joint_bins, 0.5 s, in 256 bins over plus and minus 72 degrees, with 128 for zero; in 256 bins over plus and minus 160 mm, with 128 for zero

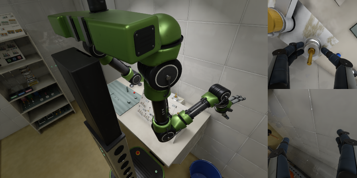R joints 24 -1 120 -6 -99 -5, 539 -436 294, 78 -37 -50, 51 -9 86, 126, tips 0 -75 146, 12 74 147, -12 74 147. L joints -7 28 56 -27 -108 -52, 599 199 101, 5 -7 -100, -57 82 -9, 47, tips 0 33 145, 12 -31 147, -12 -31 147. Torso joints 770. Base. Camera -224 -472 939, 48 63 -61, 73 -67 -12

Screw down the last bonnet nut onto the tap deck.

128 128 128 128 128 128 255 128 128 128 128 128 128 128 128 128 128 128 128 128 128 128 74 128 124 128 128 132 128 128 132 128 128 128 128 128
